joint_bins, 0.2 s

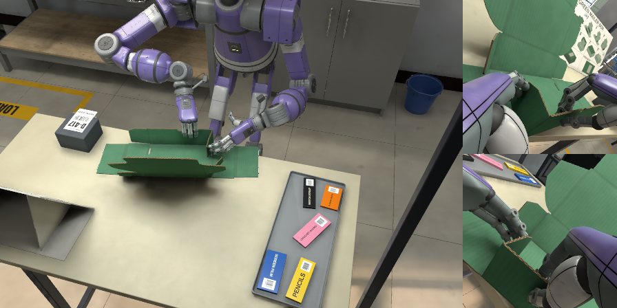R joints 95 47 -90 135 23 -70 71, 436 -44 859, 13 6 -99, 90 42 15, 0, tips 16 40 124, 22 53 126, 4 51 125, -12 48 121. L joints 21 18 -3 121 73 -64 32, 398 36 863, -21 -92 -32, -97 16 15, 96, tips 15 36 106, 21 -131 105, 4 -131 108, -13 -131 104. Torso joints 390. Base. Camera 1414 398 1916, -64 -20 -74, -28 96 -2

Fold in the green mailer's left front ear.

128 128 128 128 128 128 128 0 128 128 128 128 128 128 128 128 128 128 128 128 132 123 119 127 121 130 129 255 128 128 128 128 128 129 128 128 128 128 128 128 128 128 128 128
